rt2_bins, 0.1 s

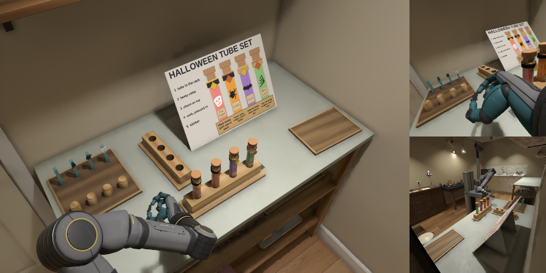R 418 -172 119, 63 59 -50, 69 -72 2, 12, tips 14 21 91, 15 54 92, 6 37 58. Base. Camera -73 -12 960, 55 -39 -74, -58 -82 0

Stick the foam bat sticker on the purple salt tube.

0 121 117 128 132 121 117 226 128 128 128 128 128 128 128 128 128 128 128 128
